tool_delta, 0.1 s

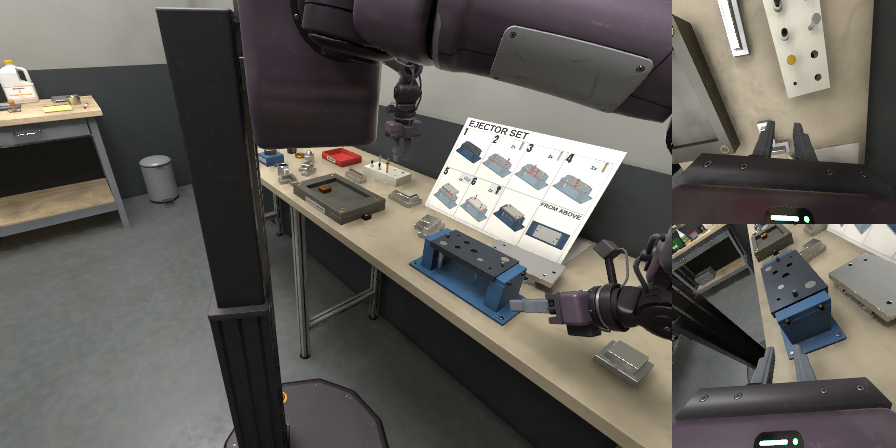R 346 444 485, -50 57 65, 87 28 41, 26. L 221 388 1143, 0 100 -1, 94 0 33, 26. Base. Camera 510, 0 49 87, 100 -1 0

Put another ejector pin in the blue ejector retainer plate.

R500500500 L549510502500501487500 B500500500
